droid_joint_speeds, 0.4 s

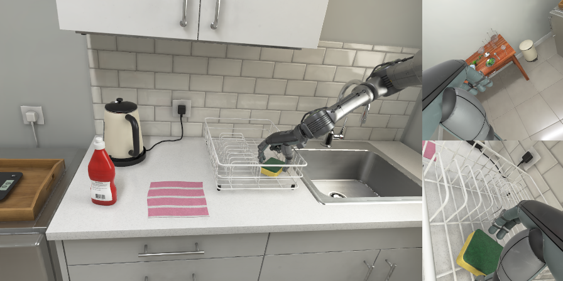R joints -43 66 127 5 -65 83, 248 -646 65, -5 -15 -99, 72 -69 6, 76, tips 18 9 148, 28 103 149, 7 103 149, -12 48 78, -26 47 70. L joints 21 136 124 119 -53 37, 446 406 618, 0 0 -100, -100 0 0, 114, tips 18 13 147, 25 -124 148, 5 -124 149, -15 -125 145, -33 -123 122. Torso joints 927. Camera 668 255 603, -16 -88 -44, -99 14 9

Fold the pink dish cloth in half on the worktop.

[0.11, 0.25, 0.32, -0.14, -0.55, 0.05, 0.40, 0.000, 0.014, 0.000, 0.000, -0.015, 0.000, 0.000, -0.014, 0.000, 0.000, 0.000, 0.000, 0.000, 0.000, 0.000, 0.00, 0.00, 0.00, 0.00, 0.00, 0.00, 0.00, 0.000, 0.000, 0.000, 0.000, 0.000, 0.000, 0.000, 0.000, 0.000, 0.000, 0.000, 0.000, 0.000, 0.000, 0.000, -0.001]
